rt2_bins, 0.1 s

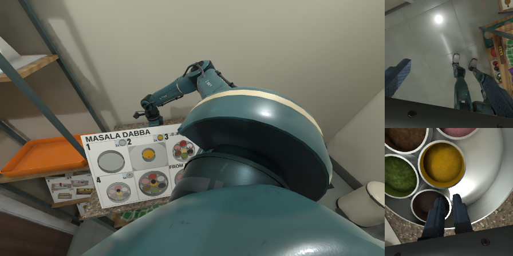R 461 -488 890, -1 0 -100, 57 -82 0, 14. L 439 330 1263, 0 0 -100, 0 -100 0, 110. Base. Head -66 43. Camera 63 -76 1440, 30 -67 -68, -91 -41 0

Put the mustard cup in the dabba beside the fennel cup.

0 128 128 129 128 128 128 224 128 128 128 128 128 128 0 128 128 128 128 128
